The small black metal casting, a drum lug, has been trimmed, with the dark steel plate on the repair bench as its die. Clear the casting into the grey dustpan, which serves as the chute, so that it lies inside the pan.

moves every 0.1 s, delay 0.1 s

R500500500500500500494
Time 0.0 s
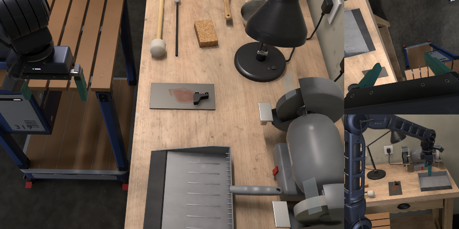C556 R435654364501600501400501502110e370546458

R507503504
R518507510500500500488
R533512518
R545517525500500500494
R551519530
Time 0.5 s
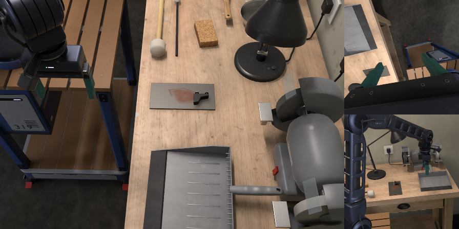C556 R444658369501600501400501502092e373546457

R554520533500501500494
R553521534
R552522534500501500494
R552522534
R554520534
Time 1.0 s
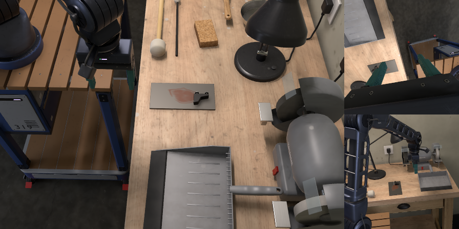C556 R467667383500600501400500503080e383548452

R556520534
R558521533
R558523532
R557523531
R556524531
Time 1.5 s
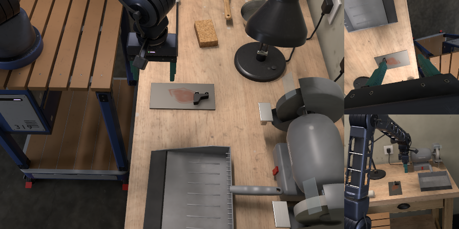C556 R491676397500600501400500503080e397553447

R554526531500501499500
R552530529
R550533527
R544539523
R536544520
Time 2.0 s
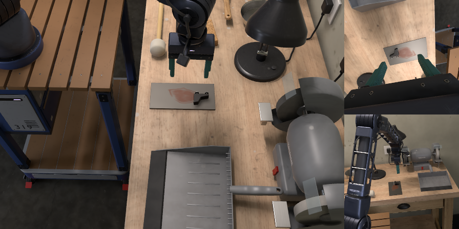C556 R513689409500600501400500504080e415561442

R523546514
R514542510
R506530505
R502516503
hold
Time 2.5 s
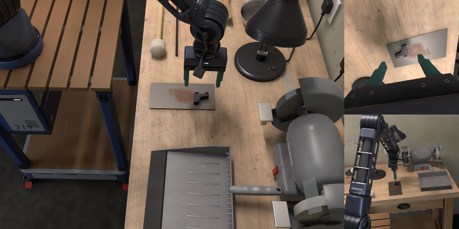C556 R519705413501600501400501504080e426568440

hold
hold
R501512499
R502524499
R503535499
R503536500
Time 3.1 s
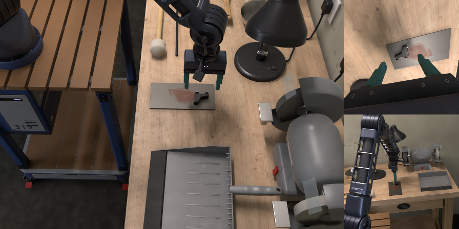C556 R520710413501600501400501504080e429571438

R502532500
R501524500
R500514500
hold
hold
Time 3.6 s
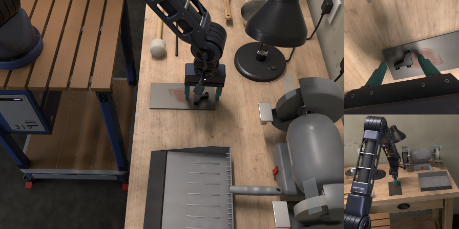C556 R520721412501600501400501504080e434575436

hold
R500500501500499500460
R500500501500499500460
R500500500500500500460
hold
R500500500500500500460
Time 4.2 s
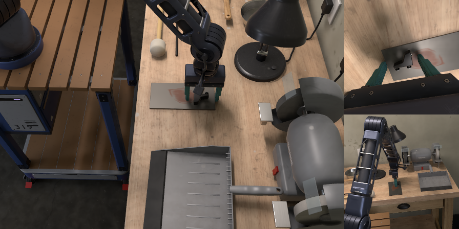C556 R520721412501600501400501504057e434575436

R500499500500500500460
R500499500500500500490
R500499500500500500490
R500498500500500500490
R499488500
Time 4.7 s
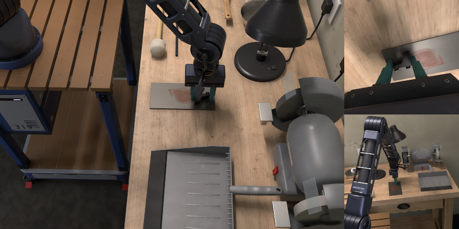C556 R520721412501600501400501504045e434575436

R499475499
R500461495
R501453490
R500454486
R499461484
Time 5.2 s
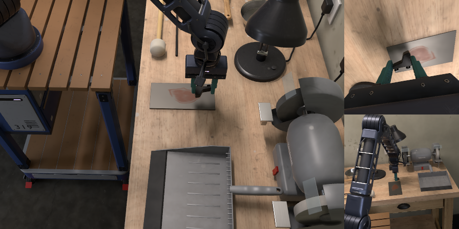C556 R520706410501600500400501504045e427569438

R499476489
R499488494
hold
hold
hold
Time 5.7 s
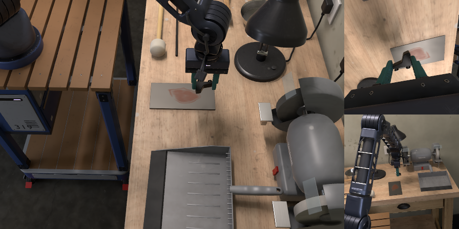C556 R520700407501600501400501504045e424567438

R498499486
R496499471
R494498452
R493497441
R492496433
R492497431
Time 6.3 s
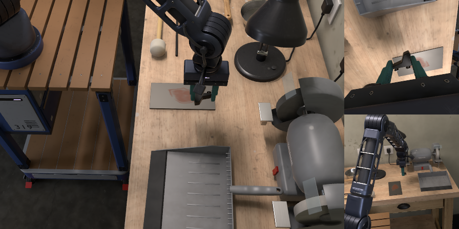C556 R518699391501600501400501504045e424570430

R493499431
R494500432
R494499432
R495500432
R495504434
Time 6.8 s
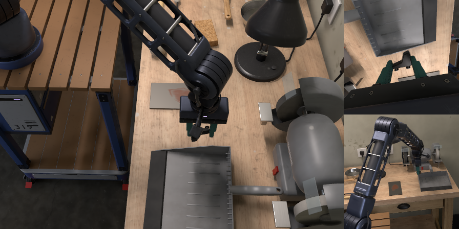C556 R515698362501600501400501504045e424577417

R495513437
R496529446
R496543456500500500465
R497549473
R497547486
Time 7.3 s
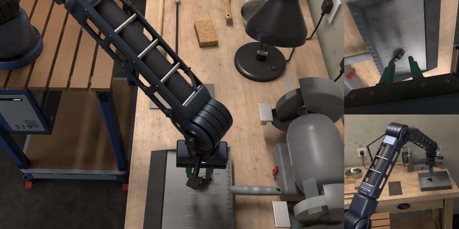C556 R513709338501600501400500504035e428589403

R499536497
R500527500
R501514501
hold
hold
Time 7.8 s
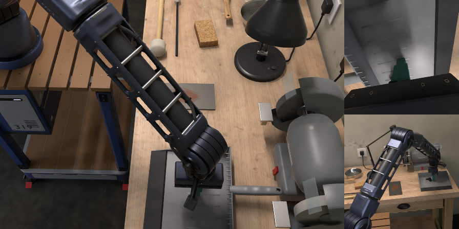C556 R513721336501600501400501504000e431594400

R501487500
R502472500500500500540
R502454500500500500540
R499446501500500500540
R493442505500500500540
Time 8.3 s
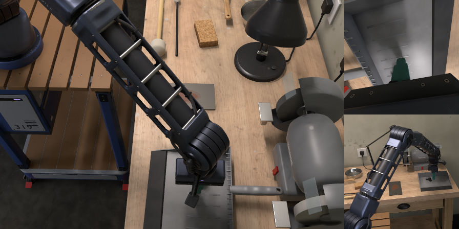C556 R513712336501600501400501504000e428589403

R487444510500500500540
R482452516500500500540
R480463518500500500539
R484478514
R491490508
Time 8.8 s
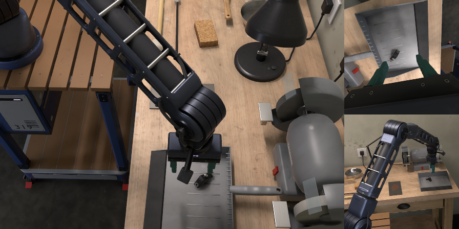C556 R507690342501600500400501504080e419577412

hold
hold
hold
hold
hold
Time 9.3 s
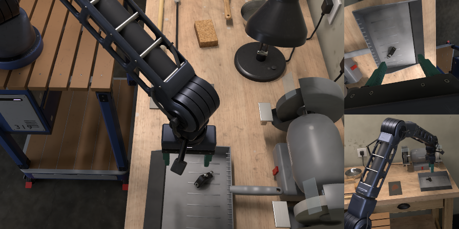C556 R506690343501600501400501504080e419576412

hold
hold
hold
hold
hold
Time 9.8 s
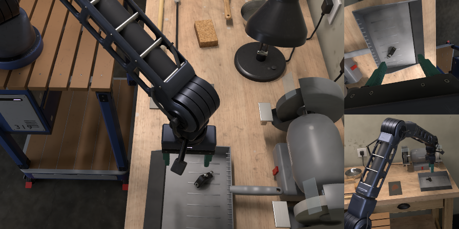C556 R506690343501600501400501504080e419576412

done
